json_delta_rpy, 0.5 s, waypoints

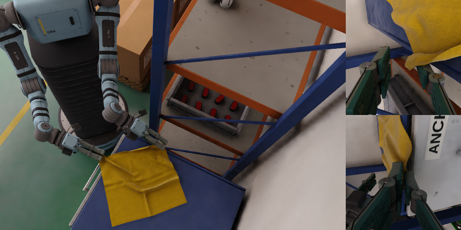R 612 7 1120, 58 77 -28, -18 -21 -96, 2. L 650 249 1148, 61 64 -48, -33 -34 -88, 36. Camera 1025 69 2367, -36 20 -91, 33 94 8

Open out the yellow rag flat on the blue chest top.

{"right": {"position": {"x": -1.4, "y": 1.0, "z": 0.3}, "rotation": {"roll": 0.0, "pitch": -0.1, "yaw": 0.0}, "grip": 0.00}, "left": {"position": {"x": -1.8, "y": 0.1, "z": 1.0}, "rotation": {"roll": -0.1, "pitch": -0.2, "yaw": -0.2}}}
